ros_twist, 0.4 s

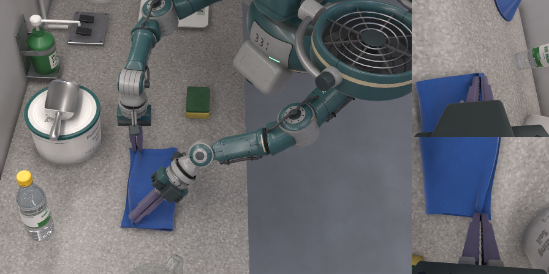R 434 -151 23, 0 1 -100, 73 -68 0, 3. L 577 17 29, 72 -24 -66, 44 -58 69, 2. Camera 1048 695 1278, -46 -45 -76, -72 69 3

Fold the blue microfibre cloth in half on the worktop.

right_twist: {linear: {x: 0.026, y: -0.026, z: 0.001}, angular: {x: 0.00, y: 0.00, z: 0.00}}
right_gripper: {position: 0.024}
left_twist: {linear: {x: 0.027, y: -0.025, z: 0.004}, angular: {x: 0.00, y: 0.00, z: 0.00}}
left_gripper: {position: 0.024}
